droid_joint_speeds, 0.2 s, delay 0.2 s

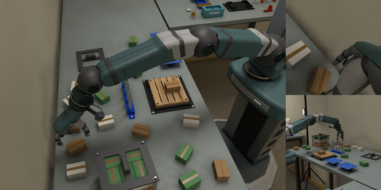R joints 4 63 39 45 1, 830 -40 69, -8 2 -100, 99 -9 -8, 51, tips 15 2 124, 15 92 126, 6 43 74. Torso joints 524. Base. Camera 826 483 769, -30 -62 -72, -90 44 -1

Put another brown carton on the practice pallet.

[0.01, 0.10, 0.07, -0.16, -0.01, 0.47, 0.000, 0.000, 0.000, 0.000, 0.000, 0.000, 0.000, 0.000, 0.000, 0.000, 0.000, 0.000, 0.00]
